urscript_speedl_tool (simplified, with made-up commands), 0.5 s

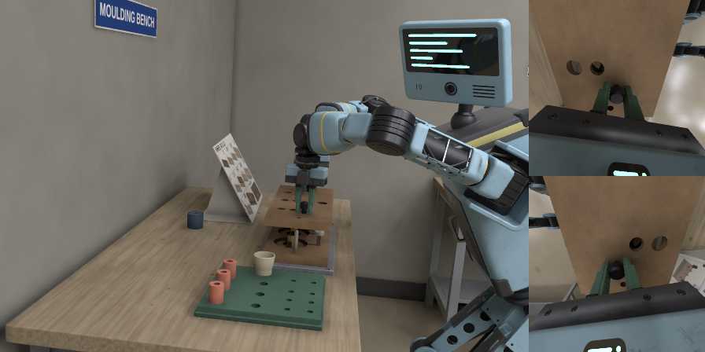R 173 385 1799, 1 100 0, -100 1 -6, 23. L 135 386 1516, 0 100 0, 95 0 -33, 23. Base. Camera 519, 1 19 98, 100 -6 0

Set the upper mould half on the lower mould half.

right: speedl(in_tool([-0.005, 0.000, 0.015, 0.00, 0.00, 0.00]), a=5)
right: rq_move(255)
left: speedl(in_tool([0.007, -0.003, 0.014, 0.00, 0.00, 0.00]), a=5)
left: rq_move(254)
set_base([-0.001, -0.001, 0.000])
